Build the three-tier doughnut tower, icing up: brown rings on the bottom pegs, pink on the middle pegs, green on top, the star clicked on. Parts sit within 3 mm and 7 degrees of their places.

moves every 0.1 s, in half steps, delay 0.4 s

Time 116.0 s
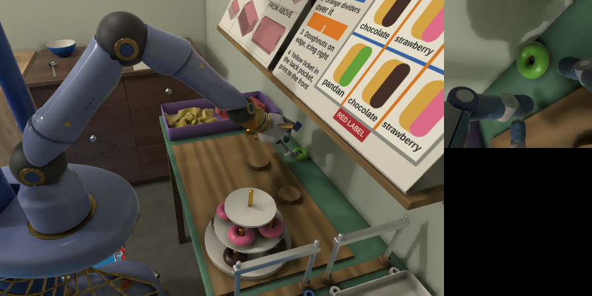C536 R555634447564565541445576465058t500509627i544525648m456526648e456542394

R536532515500500500500t500505492
R528536514t500502496
R518534512t500500497
R511526508t500500497
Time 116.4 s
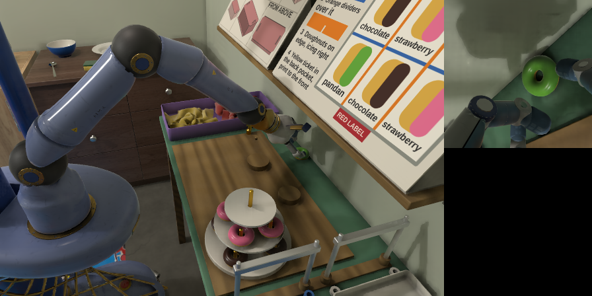C536 R563637450565565540445576466065t500524613i542524647m458525647e462548394

R509516505t500500497
R505508503t500500497
R502502500t500500496m500500499
Rt500500496
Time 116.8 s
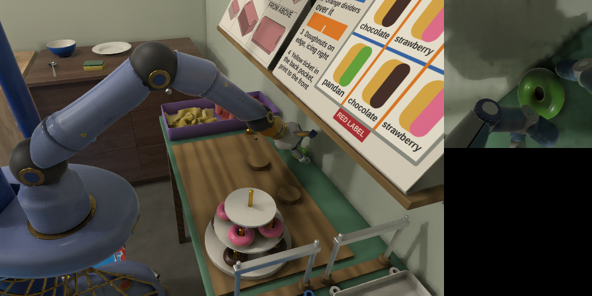C536 R568644453564565540445576466067t500527606i542524647m458525647e469556396

hold
Ri491495500m509496499
Ri490495500m510495500
hold
Rt500501501m507496501
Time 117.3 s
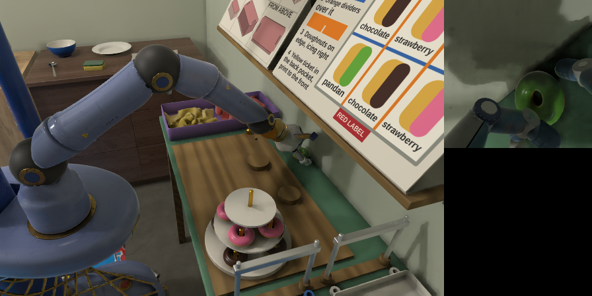C536 R569646453565565540445576466067t500527601i542524647m458524646e470558397

Rt500501502i496498500m508495501
Rt500501502m508495500
Rm510495499
Rm513496497
